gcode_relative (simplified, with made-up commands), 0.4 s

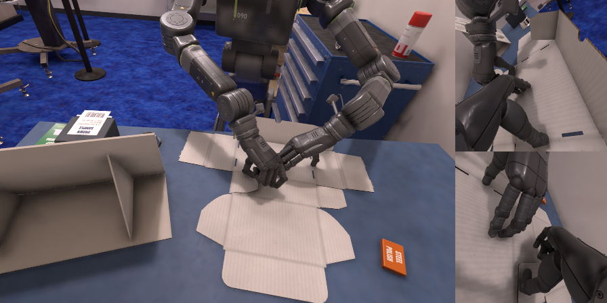R 599 144 12, 24 3 -97, 40 91 13, 29, tips 16 16 107, 16 77 108, 6 43 75, -10 40 66, -21 39 59. L 498 233 15, 3 -2 -100, -33 94 -3, 96, tips 16 10 122, 21 -106 124, 4 -107 125, -13 -107 122, -28 -104 102. Base. Camera 1017 109 503, -72 -11 -69, -23 97 8

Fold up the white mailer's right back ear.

T1 G91 G1 X1.6 Y-14.6 Z40.5 A0.0 B0.0 C0.0 S28.9
T2 G91 G1 X0.6 Y0.4 Z-0.5 A0.0 B0.0 C0.0 S86.8
